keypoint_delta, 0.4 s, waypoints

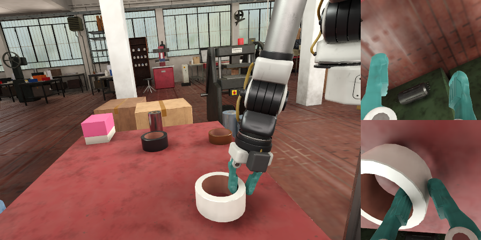R 106 269 366, -23 97 -2, 97 23 9, 17. L 242 8 58, 0 100 0, 77 0 -64, 72. Camera 325, -2 29 96, 100 9 0

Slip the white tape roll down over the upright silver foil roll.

R426467620517504527484497510 L500500501499500499499500499
